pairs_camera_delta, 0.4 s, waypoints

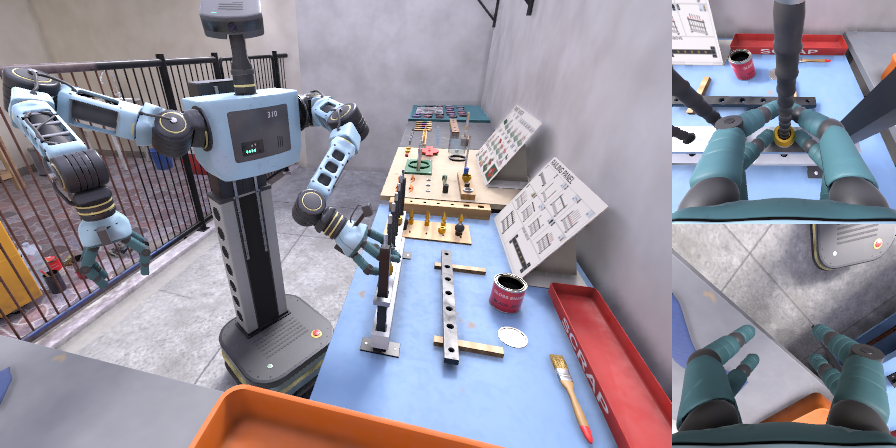R -447 99 683, 3 88 48, 85 -28 45, 59, tips 19 -38 131, 19 37 131, -19 37 131, -19 -37 131. L 122 86 736, 83 55 4, -26 46 -85, 0, tips 19 3 131, 19 -8 131, -19 -18 131, -19 19 131. Base. Camera 618, -3 -88 -47

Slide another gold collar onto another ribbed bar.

R: position x=+0 y=+0 z=+0 rotation rx=+0.0 ry=+0.0 rz=+0.1 grip=+1 thumb thumb_x=+0 thumb_y=+0 thumb_z=+0 index index_x=+0 index_y=+0 index_z=+0 middle middle_x=+0 middle_y=+0 middle_z=+0 ring ring_x=+0 ring_y=+0 ring_z=+0 | L: position x=+0 y=+0 z=+0 grip=+34 thumb thumb_x=+0 thumb_y=+23 thumb_z=+1 index index_x=+0 index_y=-17 index_z=+0 middle middle_x=+0 middle_y=-9 middle_z=+1 ring ring_x=+0 ring_y=+7 ring_z=+1 | base forward=+0 left=+0 turn_left=+0.0
